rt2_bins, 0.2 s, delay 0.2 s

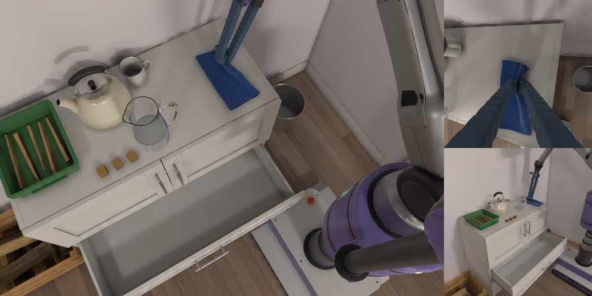R 791 109 906, 1 32 -95, -3 -95 -33, 3. Camera 94 528 2021, 32 -19 -93, -50 -87 1

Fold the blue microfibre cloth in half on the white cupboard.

0 128 128 128 128 128 128 255
